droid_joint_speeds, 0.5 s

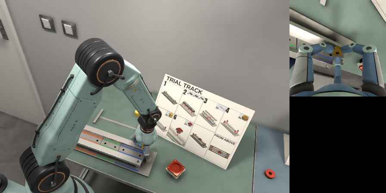R joints 34 26 125 8 25 52, 321 -220 56, 0 1 -100, -5 -100 -1, 19, tips 0 -19 132, 16 9 131, -13 8 132. Torso joints 312. Base. Camera -270 -376 1011, 67 20 -71, 34 -94 6

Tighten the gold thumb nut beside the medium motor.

[0.00, -0.01, 0.03, 0.03, -0.03, 1.30, 0.97, 0.000, 0.004, -0.003, -0.003, -0.002, -0.002, 0.002, -0.002, 0.000, 0.000, 0.000, 0.000, 0.000]
